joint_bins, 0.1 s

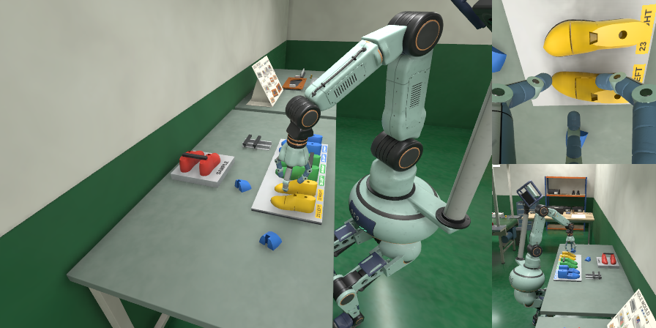R joints 1 -4 120 -8 51 -106, 355 -34 100, 2 -11 -99, -34 93 -11, 60, tips 0 -38 146, 32 19 146, -33 19 146. Torso joints 120. Base. Camera 695 571 598, -25 -81 -54, -95 30 -1

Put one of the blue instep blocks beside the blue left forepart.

119 139 114 125 139 170 120 128 127 128 129 128 128 128 128 128 128 128 128 128
